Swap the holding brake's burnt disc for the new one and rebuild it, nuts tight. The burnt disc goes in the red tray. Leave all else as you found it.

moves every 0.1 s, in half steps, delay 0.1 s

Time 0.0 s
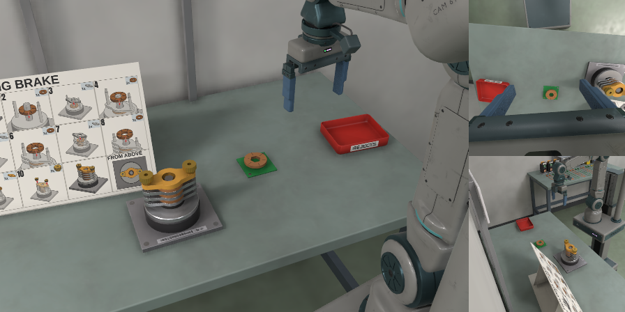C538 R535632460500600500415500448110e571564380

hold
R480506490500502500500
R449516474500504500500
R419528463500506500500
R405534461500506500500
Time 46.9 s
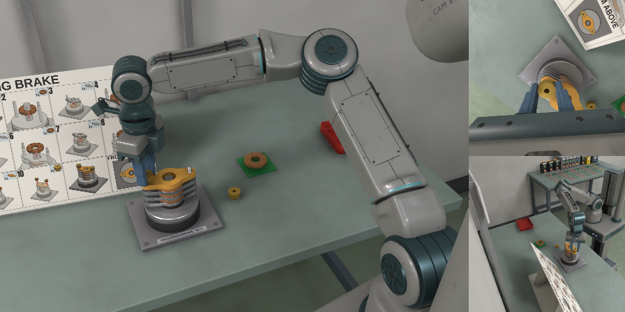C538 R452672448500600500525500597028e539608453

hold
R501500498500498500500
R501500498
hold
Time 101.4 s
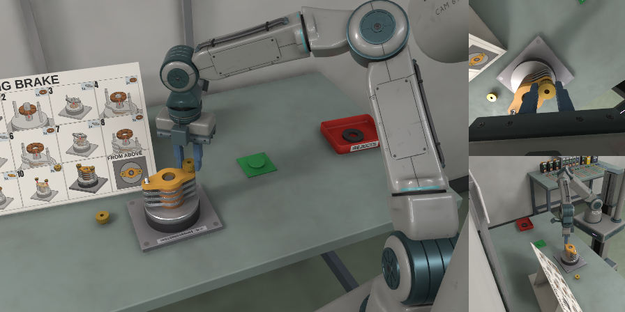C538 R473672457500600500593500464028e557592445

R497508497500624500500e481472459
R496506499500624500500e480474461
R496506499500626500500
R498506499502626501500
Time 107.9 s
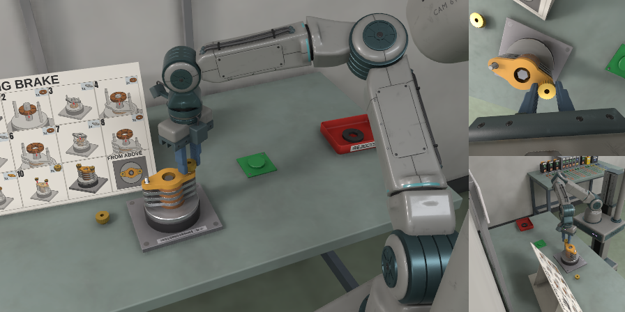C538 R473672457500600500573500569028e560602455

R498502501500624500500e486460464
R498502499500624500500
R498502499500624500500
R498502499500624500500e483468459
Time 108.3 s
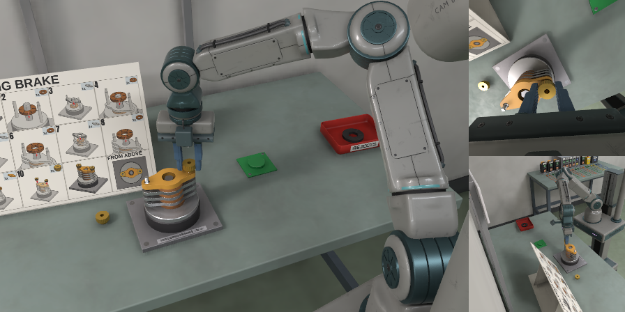C538 R473672457500600500600500497028e558593447

R498502499500624500500
R500502500500624500500
R500502500500624500500
R498502499500624500500e481478465
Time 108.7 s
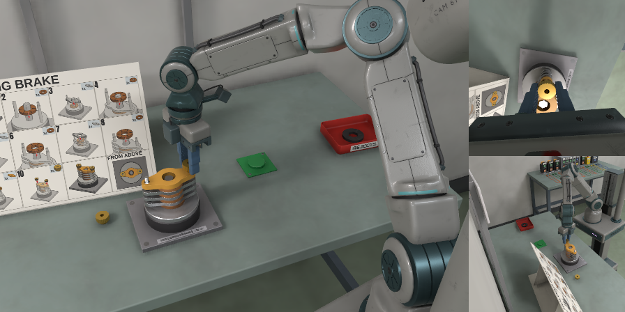C538 R472672457500600500550500414028e554586438

R498502499500624500500
R498502499500624500500
R498502499500624500500
R498502499500622500500
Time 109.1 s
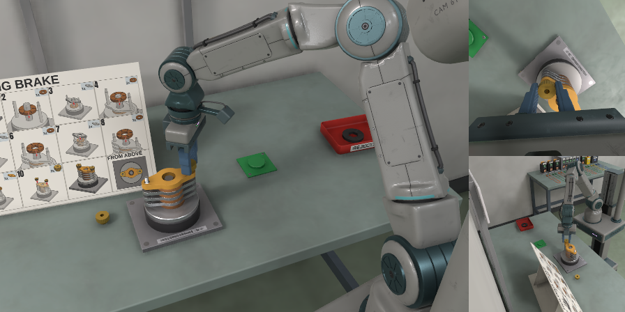C538 R472672458500600500474500403028e550581430

R498502499500622500500e483490474
R498502499500624500500
R498502499500624500500
R498502499500624500500
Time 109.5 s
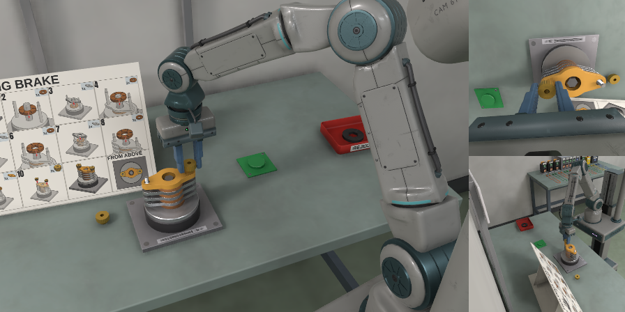C538 R473672458500600500405500470028e546579424

R498502499500624500500
R498502499500624500500e487494481
R500502500500624500500
R500502500500624500500
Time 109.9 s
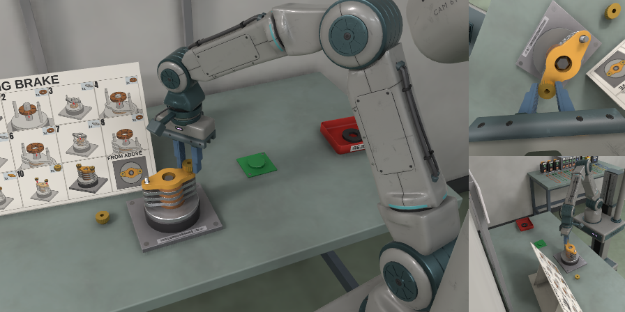C538 R473672458500600500417500556028e543577419

R500502500500624500500
R500502500500624500500
R500502500500620500500
R500502500500596500500
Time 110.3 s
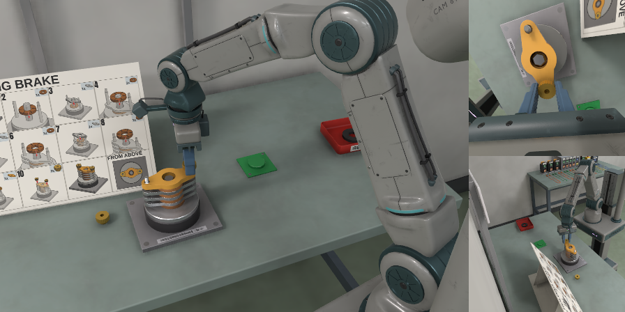C538 R474672457500600500492500600028e540576414

R500502500500568500516
R500502500500536500500e500500500
R499500502
hold
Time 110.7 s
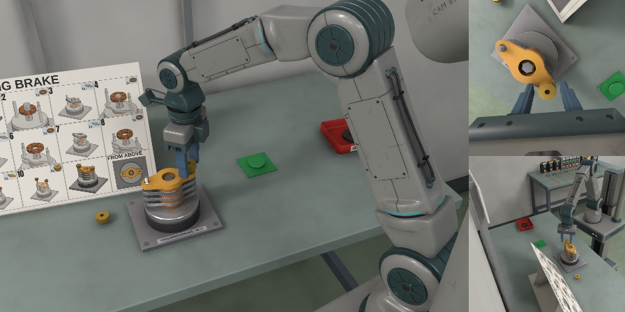C538 R473673457500600500534500594044e538576412

hold
hold
R500500500500450500500
R501500498500400500500
R502500501500378500500
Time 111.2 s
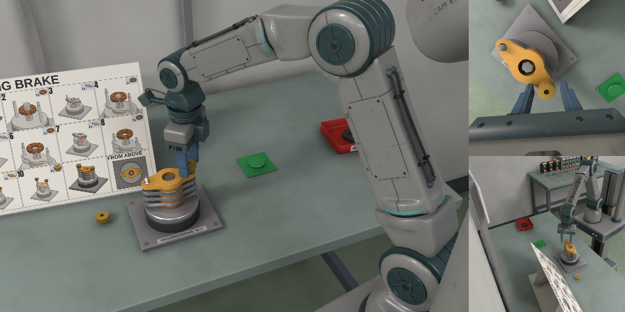C538 R473672457500600500522500598044e539576413

R502500499500378500500
R500500500500376500500
R500500500500376500500e518506524
R500498500500376500500
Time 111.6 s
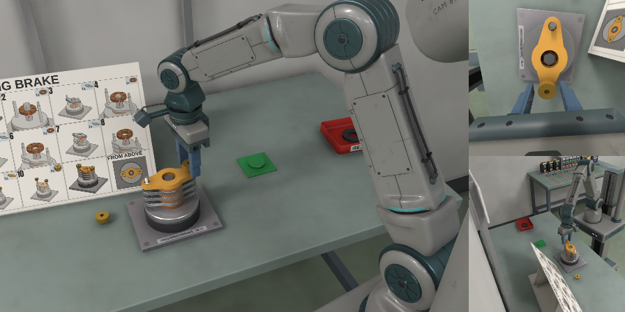C538 R473673458500600500438500578044e541577416

R502498501500376500500
R500500500500376500500
R500502500500376500500e518508530
R500500500500376500500
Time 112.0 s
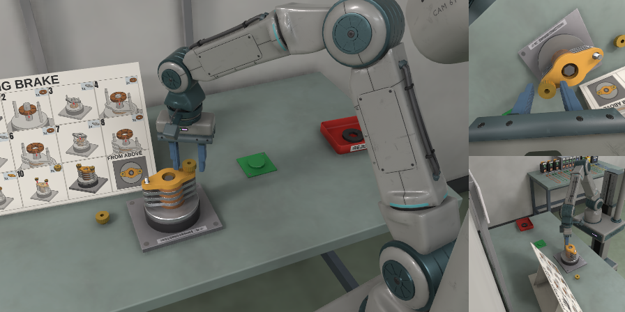C538 R473672458500600500400500500044e545578421

R500498500500376500500
R498500499501376498500
R498500499501376498500e517516534
R500500500500376500500
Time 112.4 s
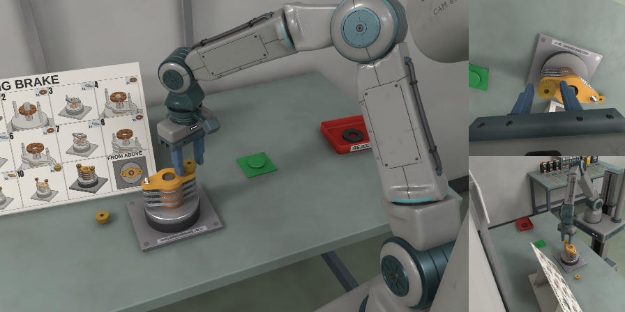C538 R472672458500600500438500422044e548580427

R501500502498378499500
R500500500500378500500
R498502499500376500500e520524539
R501500498500376500500
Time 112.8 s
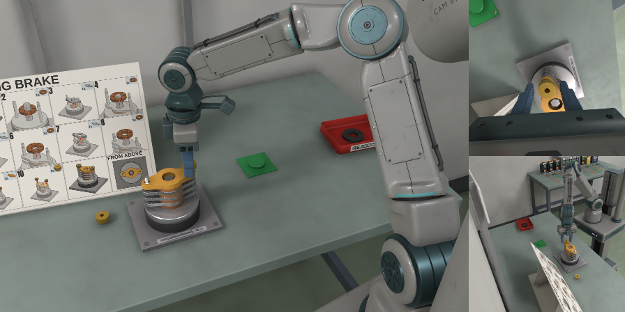C538 R472672457500600500522500402044e552584434

R502500501500376500500
R502500501500376500500e519532541
R502502501500376500500
R501502502500376500500
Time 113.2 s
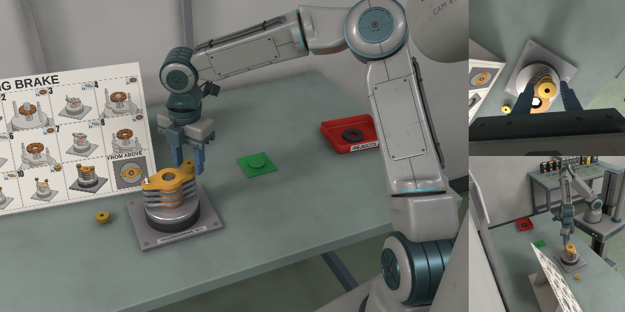C538 R472672456500600500590500457044e556589443

R500500500500376500500e513540541
R499500498500376500500
R500502500500378500500
R500502500500378500500e506546537
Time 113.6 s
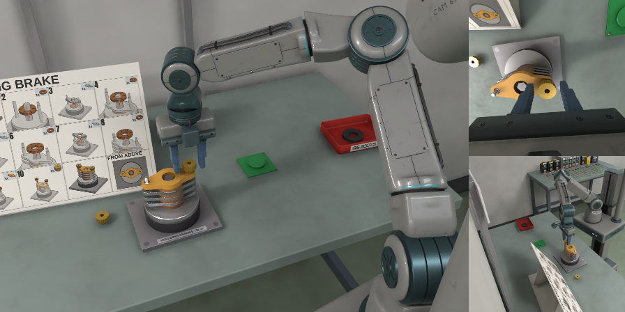C538 R473672457500600500590500544044e559598451

R500500500500380500500
R499500502500402500500
R500500500500432500460
R499500498500464500460
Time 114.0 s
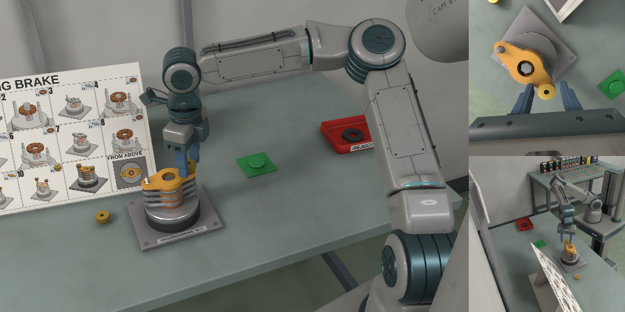C538 R473672457500600500529500596044e560606458

R500500500500488500460
R500500500500500500490
R500500500500502500490
R500500500500500500490
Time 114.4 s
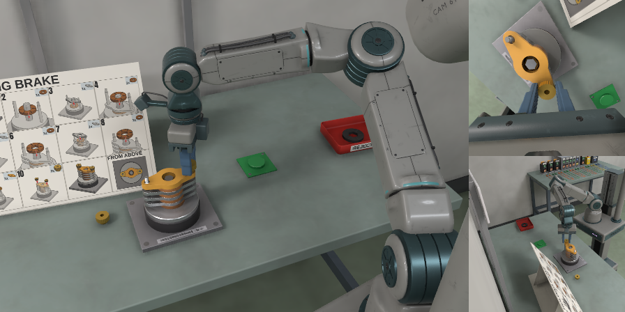C538 R473673457500600500514500599028e561607459

hold
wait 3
R500500500500550500500e497488491
R498500499500600500500
R500500500500622500500
